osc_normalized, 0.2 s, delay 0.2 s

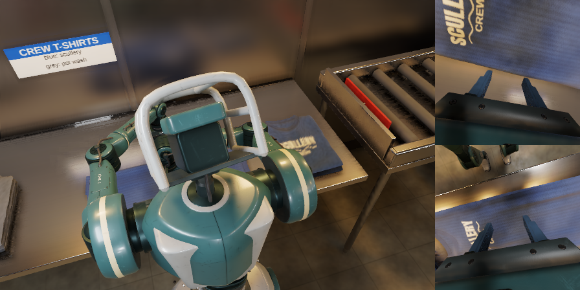R 377 48 945, 0 -1 -100, 5 100 -1, 65. L 581 39 944, 0 0 -100, 5 100 0, 65. Base. Camera -381 84 1925, 66 -19 -72, -31 -95 -4

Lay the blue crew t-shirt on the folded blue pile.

[-0.003, 0.013, -0.168, 0.004, -0.002, 0.001, -0.17, -0.008, 0.001, -0.162, 0.000, 0.000, 0.000, -0.17, 0.000, 0.000, 0.000]
